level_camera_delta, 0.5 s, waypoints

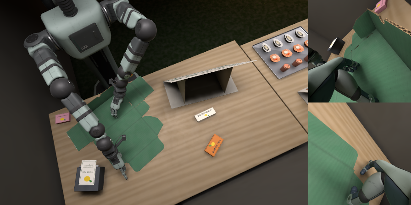R -229 939 30, -4 100 9, 39 10 -92, 69, tips 14 15 91, 13 64 91, 4 129 86, -8 34 55. L -278 939 330, -1 100 -3, 46 3 89, 81, tips 13 11 102, 18 -89 104, 3 -90 105, -11 -90 102. Base. Camera 1732, -6 93 36, 100 6 0

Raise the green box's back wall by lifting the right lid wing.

R500508499500500501499t500499499m500502497r500500500 L500507501501500500500t501496501i500500500m500498501r500500500 B500500500
